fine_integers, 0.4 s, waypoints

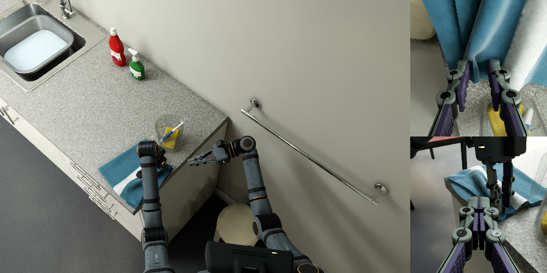R 597 86 116, -15 96 -22, 99 15 0, 0. L 632 211 30, 19 -18 -97, 67 74 0, 22. Camera -105 162 1505, 50 -8 -86, -9 -100 5
59682,8554,11553,-12453,-14527,-9935,0,63188,21132,2999,10382,27010,-1425,2226

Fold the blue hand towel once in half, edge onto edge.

59685,8548,11545,-12454,-14522,-9933,0,63019,21660,5801,10104,26322,-1673,2174
